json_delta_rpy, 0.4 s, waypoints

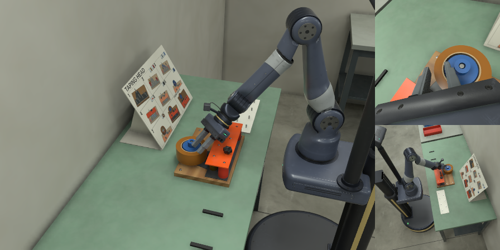R 487 206 102, 54 49 -68, 69 -72 3, 31. Base. Camera 178 1280 997, 25 -78 -58, -95 -30 -1

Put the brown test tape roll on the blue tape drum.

{"arm": {"position": {"x": -26.3, "y": -23.9, "z": 71.6}, "rotation": {"roll": 0.0, "pitch": -0.1, "yaw": -0.1}, "grip": 0.63}, "base": {"forward": 0.0, "left": -0.1, "turn_left": 0.0}}
